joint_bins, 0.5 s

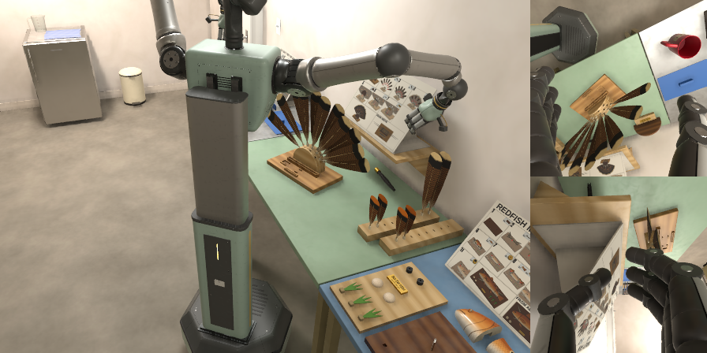R joints 47 126 -70 91 -54 55 -58, 256 -659 408, 39 39 -83, -68 73 2, 15, tips 0 -17 145, 23 16 146, 0 16 147, -23 16 146. L joints 151 30 -128 105 -76 48 -17, 479 198 563, 0 0 -100, 99 16 0, 126, tips 0 76 145, 23 -74 147, 0 -74 147, -23 -74 147. Torso joints 942. Base. Camera -1320 -554 1120, 80 25 -54, 31 -95 1

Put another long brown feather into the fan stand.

103 98 93 44 150 184 94 24 128 131 127 128 127 128 128 126 128 128 126 128 128 128 128 128 128 128 128 255 128 128 128 128 128 128 128 128 128 128 128 128 128 128 128 128
